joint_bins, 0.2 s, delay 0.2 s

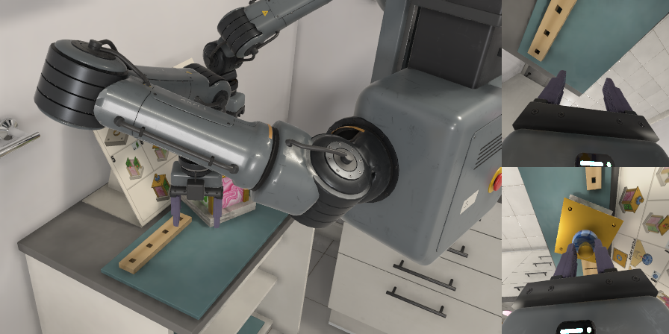R joints 127 -3 -131 90 -46 37 -107, 499 10 198, 0 0 -100, 93 36 0, 34. L joints 120 44 -123 134 -67 8 -49, 354 205 150, 0 0 -100, -71 -71 0, 70. Torso joints 588. Camera -307 769 824, 58 -62 -53, -71 -70 6

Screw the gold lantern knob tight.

128 128 128 128 128 128 128 58 128 128 128 128 128 128 128 189 128
